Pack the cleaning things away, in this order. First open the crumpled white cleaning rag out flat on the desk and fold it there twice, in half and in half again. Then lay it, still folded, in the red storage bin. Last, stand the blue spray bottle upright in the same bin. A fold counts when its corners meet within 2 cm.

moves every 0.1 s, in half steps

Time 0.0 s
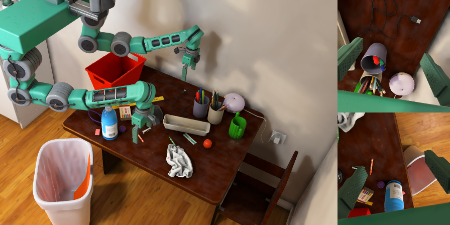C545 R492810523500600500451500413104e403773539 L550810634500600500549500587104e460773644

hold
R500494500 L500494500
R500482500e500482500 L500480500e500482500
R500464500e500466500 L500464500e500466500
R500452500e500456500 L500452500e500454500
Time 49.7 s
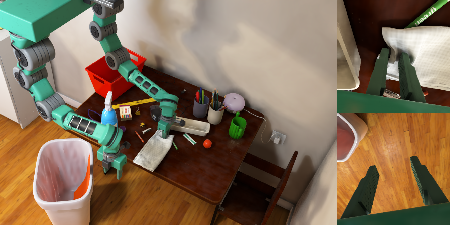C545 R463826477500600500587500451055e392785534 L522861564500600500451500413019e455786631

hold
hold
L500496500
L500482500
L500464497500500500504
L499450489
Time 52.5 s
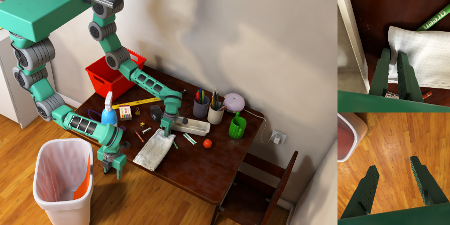C545 R463826476500600500587500451055e392785534 L524863567495599491452490413015e455787633

L499508502500500500493
L499508502500500500493
L498508503500500500493
hold
L498508503503500500495
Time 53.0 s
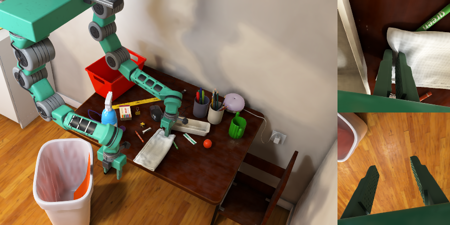C545 R463826476500600500587500451055e392785534 L524863567495599490452489413008e455787633

hold
hold
L498508506500500500500
hold
hold
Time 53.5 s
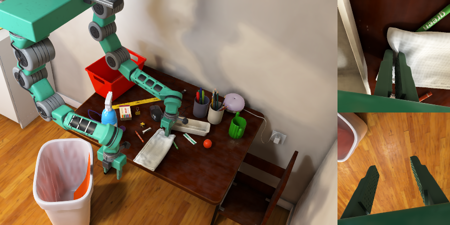C545 R463825476500600500587500451055e392785534 L524863567495599491452489413007e455787633

L498508503
hold
L496504502
L493488499503500500500
L489468494504500498500
L486452479508500496500
L484448469512500494500
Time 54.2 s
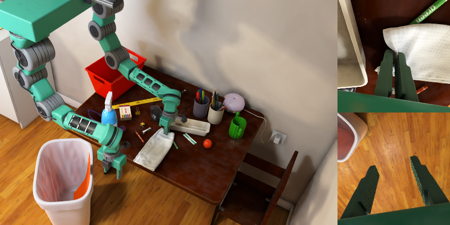C545 R463826477500600500587500451055e392785534 L522858565496600494452493413007e455787632

L484456469512500494500
L486468479509500495500
L493484489
hold
hold
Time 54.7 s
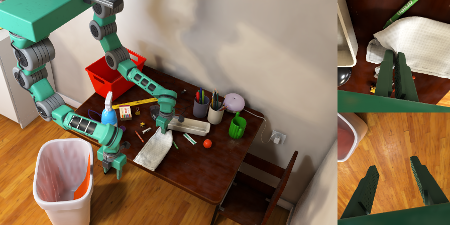C545 R463826477500600500587500451055e392785534 L519850560500600500452500413006e455785630

R513506516 L502504504
R526510531 L503508505
R541516551 L507514511
R553520562 L510516513
R558524572 L510518516
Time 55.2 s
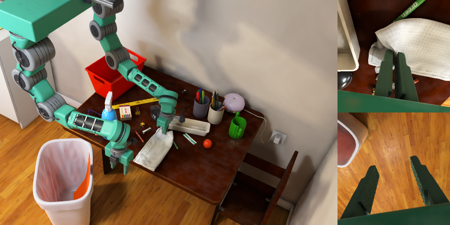C545 R471829486500600500587500451055e393786535 L521853562500600500452500413006e455785630

R559524573 L509518515
R558526572 L507518513
R553528568 L507520511
R551530564 L507520508
R548532561 L504518508
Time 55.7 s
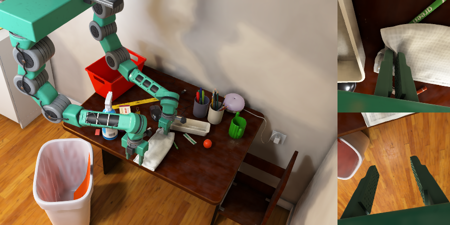C545 R485835503499600500587500451055e399788535 L523858565500600500451500413006e455786631

R545530556 L503516505
R540526552 L503516505
R533520539 L502514504
R523514529 L503508502500500500513
R510508513
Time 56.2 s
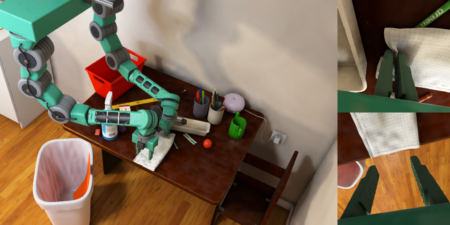C545 R496842516499600500587500451055e404788536 L524862567500600501452500413006e456787631

hold
hold
hold
hold
R502502501 L500498500
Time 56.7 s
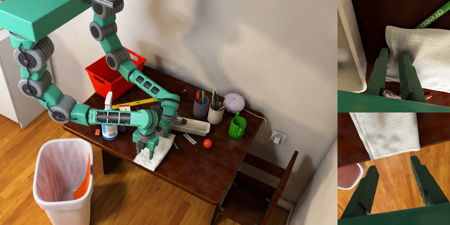C545 R496843517500600500587500451055e404788536 L524862567500600500452500413020e456787631

R505518509 L500490500
R511536519 L498478499
R514548527 L500470497
R516554528 L497466498
R511550522 L490464490
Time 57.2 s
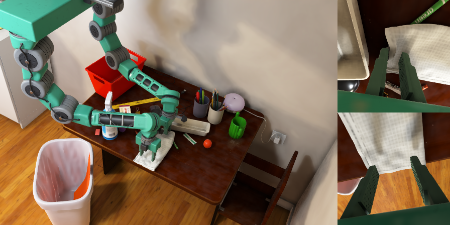C545 R499853522499600500587501451055e406789536 L523855566500600500452500413020e455786631

R507544513 L482460481499500502503
R502538507 L476462473
R502532501 L477468474
R497522495 L482478481
R494508488 L490488490
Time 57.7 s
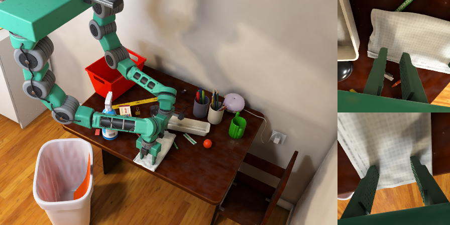C545 R500861523500600500587500451055e407790537 L518847560500600500452500413023e455785630

R489502481
R488498480 L500500500
R490488487
R495472491
R491452485
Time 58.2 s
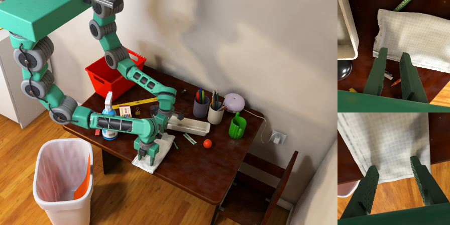C545 R498857519500600500587500451055e405790536 L518847560499600500452499413023e455785630

R480444474
R463444453
R449450436
R442452425
R442454425
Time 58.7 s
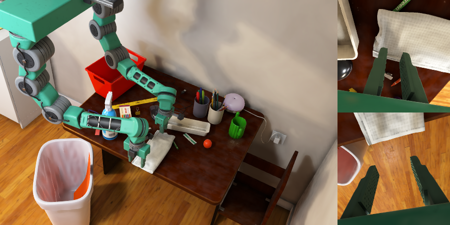C545 R487844506500600500587500451055e398790536 L518847560499600500452499413023e455785630

R442454425
R442454425
R440454424
R442454425
R445458431
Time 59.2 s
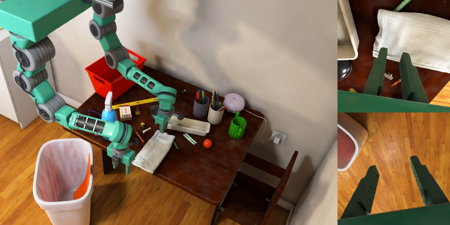C545 R472832487501600500587500451055e393788535 L518847560499600500452499413023e455785630

R452464439
R466474455
R478482470
R488492486
hold
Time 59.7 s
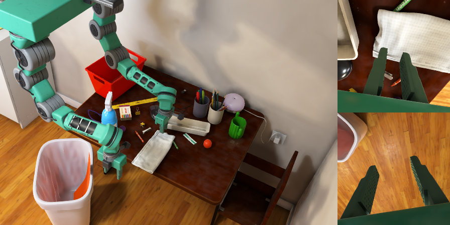C545 R463826476500600500587500451055e392786534 L518847560499600500452499413023e455785630

R500500500
hold
L500502503
L498508519496500502500
L496518537492500504500
L495536545492500504500
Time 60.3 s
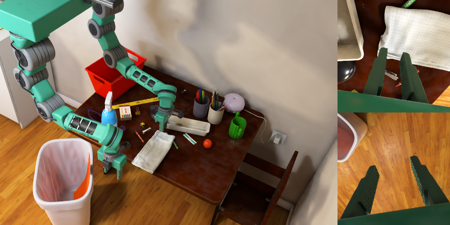C545 R464826477500600500587500451055e392786534 L517849565498600496452496413023e452785633

L496548537493500505500
L498550522
L499546507497500500500
L500542500
L500536500500500500491
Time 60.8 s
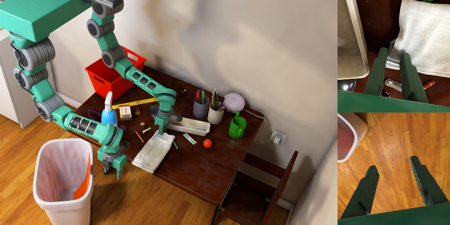C545 R463826477500600500587500451055e392786534 L517862569496600494452492413023e450788637

L501522498
L502510501501500498477
L500508500
L500508500
L498508499
